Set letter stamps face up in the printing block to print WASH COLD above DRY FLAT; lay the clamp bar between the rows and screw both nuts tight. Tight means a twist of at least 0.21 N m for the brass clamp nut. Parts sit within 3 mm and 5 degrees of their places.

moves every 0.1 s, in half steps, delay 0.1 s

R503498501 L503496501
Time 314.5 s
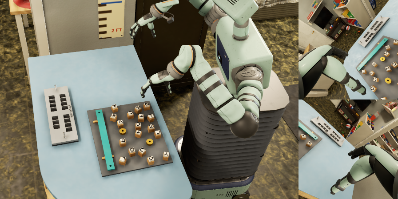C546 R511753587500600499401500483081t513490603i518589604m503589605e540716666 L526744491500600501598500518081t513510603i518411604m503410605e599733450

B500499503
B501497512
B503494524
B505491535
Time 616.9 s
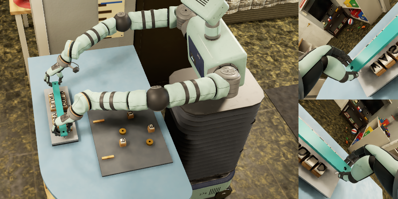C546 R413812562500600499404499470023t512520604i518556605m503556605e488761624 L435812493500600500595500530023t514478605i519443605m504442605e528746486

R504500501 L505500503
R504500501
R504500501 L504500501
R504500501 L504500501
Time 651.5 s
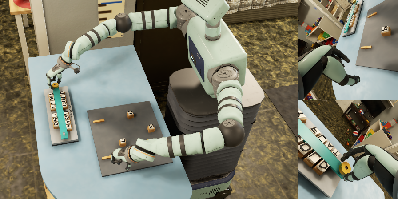C546 R413814562499600499406499466009t498524604i528554605m505538558e488763625 L497802449500600501591501458027t512488604i513433605m505464562e588738444

Rt509507500i495493499
Ri495494498
Rt509506499i494494498
Rt510506499i494494498
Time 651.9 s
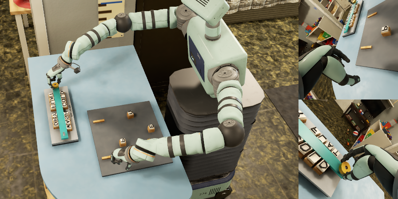C546 R413814562499600499406499466008t500525605i525552605m505538558e488763625 L497802449500600501591501458027t512488604i513433605m505464562e588738444

Rt511507498i493494497
Rt512507498i493494497
Rt512508497i493493497
Rt511509498i494492498
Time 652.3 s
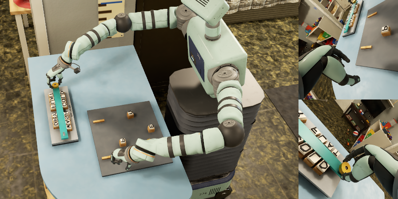C546 R413814562499600499406499466013t506521605i519556605m505538558e488763625 L497802449500600501591500458027t512488604i513433605m505464562e588738444

hold
Rt504500500i497501500
Rt502497500i498503500
Rt501496500i499504500
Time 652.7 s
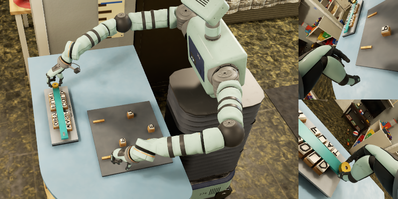C546 R413814562499600499406499466016t513520605i513559606m505538558e488763625 L497802449500600501591501458027t512488604i513433605m505464562e588738444

Rt496497500i504502500
Rt490500500i511500500
Rt485504500i515495500
Rt486507500i514493500
